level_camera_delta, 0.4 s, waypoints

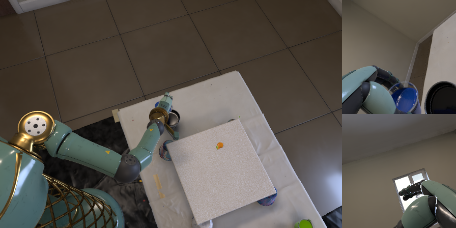R -185 628 -103, 33 18 93, 88 -42 -23, 81, tips 13 -10 103, 18 89 104, 3 89 105. L -14 985 486, -10 93 35, -32 30 -90, 43, tips 13 -9 104, 18 -66 105, 4 -65 105. Camera 1112, 1 91 42, 100 -1 0

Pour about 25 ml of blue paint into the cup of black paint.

R500500501 L502504498513504515486t500489499i500507499m500504499
